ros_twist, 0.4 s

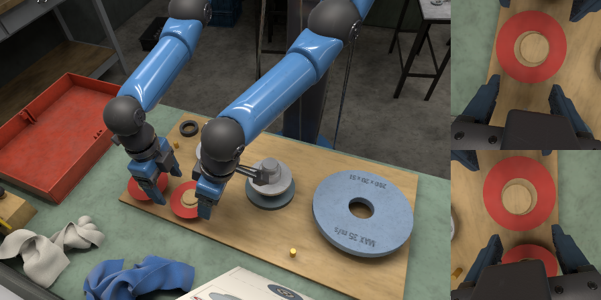R 617 -138 916, -1 14 -99, 100 7 0, 72. L 609 -25 913, 2 -24 -97, -100 -7 0, 72. Base. Camera 912 224 1526, -55 -35 -76, -43 90 -10

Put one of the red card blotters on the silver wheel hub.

right_twist: {linear: {x: -0.004, y: 0.010, z: -0.053}, angular: {x: 0.00, y: 0.00, z: 0.00}}
right_gripper: {position: 0.072}
left_twist: {linear: {x: -0.003, y: -0.013, z: -0.053}, angular: {x: 0.00, y: 0.00, z: 0.00}}
left_gripper: {position: 0.072}
cmd_vel: {linear: {x: 0.000, y: 0.000}, angular: {z: 0.000}}
